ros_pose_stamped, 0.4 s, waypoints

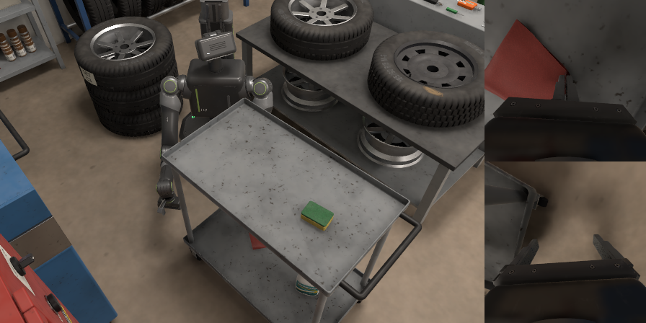R 618 -182 247, 3 8 -100, -15 -99 -9, 110. L 630 203 182, 13 -9 -99, -58 -82 0, 3. Camera 1772 280 2001, -65 -6 -76, -6 100 -3
right_pose: {position: {x: 0.6175, y: -0.1822, z: 0.2473}, orientation: {x: -0.996, y: 0.074, z: -0.013, w: 0.043}}
right_gripper: {position: 0.1100}
left_pose: {position: {x: 0.6296, y: 0.2029, z: 0.1822}, orientation: {x: 0.950, y: -0.302, z: 0.076, w: 0.023}}
left_gripper: {position: 0.0029}

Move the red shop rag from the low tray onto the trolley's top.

right_pose: {position: {x: 0.6177, y: -0.1819, z: 0.2473}, orientation: {x: -0.996, y: 0.074, z: -0.012, w: 0.042}}
left_pose: {position: {x: 0.6289, y: 0.2063, z: 0.1893}, orientation: {x: 0.951, y: -0.298, z: 0.081, w: 0.026}}
left_gripper: {position: 0.0051}
